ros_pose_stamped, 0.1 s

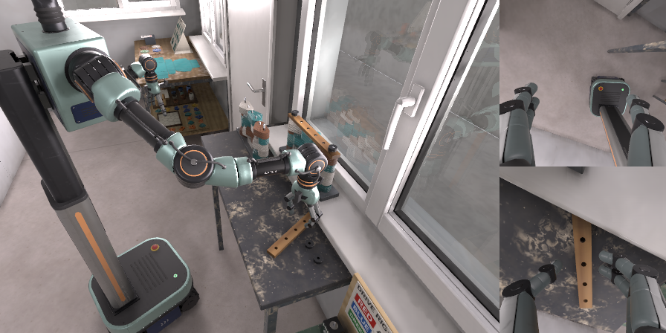R 433 -649 58, 0 1 -100, 10 -100 -1, 53, tips 0 -39 146, 12 32 147, -12 32 147. L 424 326 69, 0 0 -100, 0 -100 0, 126, tips 0 75 145, 12 -74 147, -12 -74 147. Base. Camera -112 -1030 782, 51 59 -62, 76 -65 0
right_pose: {position: {x: 0.4331, y: -0.6486, z: 0.0583}, orientation: {x: -0.999, y: -0.048, z: 0.002, w: 0.005}}
right_gripper: {position: 0.0533}
right_thumb: {thumb_x: 0.0000, thumb_y: -0.0386, thumb_z: 0.1457}
right_index: {index_x: 0.0115, index_y: 0.0319, index_z: 0.1467}
right_middle: {middle_x: -0.0115, middle_y: 0.0318, middle_z: 0.1466}
left_pose: {position: {x: 0.4236, y: 0.3256, z: 0.0688}, orientation: {x: -1.000, y: 0.000, z: 0.000, w: 0.000}}
left_gripper: {position: 0.1261}
left_thumb: {thumb_x: 0.0000, thumb_y: 0.0751, thumb_z: 0.1454}
left_index: {index_x: 0.0115, index_y: -0.0741, index_z: 0.1465}
left_middle: {middle_x: -0.0115, middle_y: -0.0741, middle_z: 0.1465}
base: {forward: 0.0000, left: 0.0000, turn_left: 0.000}

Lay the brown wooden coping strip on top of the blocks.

right_pose: {position: {x: 0.4333, y: -0.6487, z: 0.0585}, orientation: {x: -0.999, y: -0.048, z: 0.002, w: 0.005}}
right_gripper: {position: 0.0426}
right_thumb: {thumb_x: 0.0000, thumb_y: -0.0336, thumb_z: 0.1452}
right_index: {index_x: 0.0115, index_y: 0.0281, index_z: 0.1462}
right_middle: {middle_x: -0.0115, middle_y: 0.0280, middle_z: 0.1461}
left_pose: {position: {x: 0.4239, y: 0.3255, z: 0.0688}, orientation: {x: -1.000, y: 0.000, z: 0.000, w: -0.001}}
base: {forward: 0.0000, left: 0.0001, turn_left: 0.000}
